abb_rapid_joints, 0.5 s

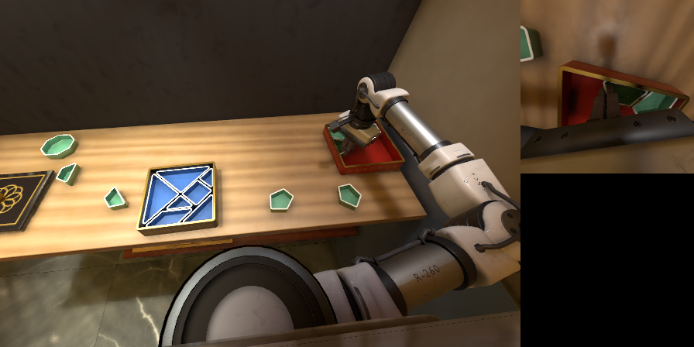R joints 84 89 -88 94 -91 92 -109, 674 -328 33, 0 0 -100, 88 48 0, 2. Torso joints 607. Base. Head -6 54. Camera 243 -8 549, 59 -6 -81, -10 -99 0
MoveAbsJ [83.9,89.0,-87.7,93.7,-90.9,92.3,-109.0], vmax, fine, tool0;
g_MoveTo 2.3;
Set_torso [607.2];
Set_base [0.0,0.0,0.0];
Set_head [-6.0,54.0];

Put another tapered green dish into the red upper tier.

MoveAbsJ [83.9,89.1,-87.5,93.7,-90.7,92.5,-109.0], vmax, fine, tool0;
g_MoveTo 17.3;
